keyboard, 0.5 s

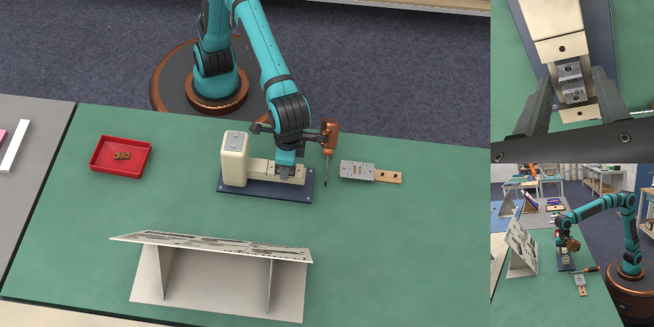R 83 1216 791, 0 100 0, 16 0 99, 40. Camera 1295, -2 83 55, 100 2 0

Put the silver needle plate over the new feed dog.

> r21 z7
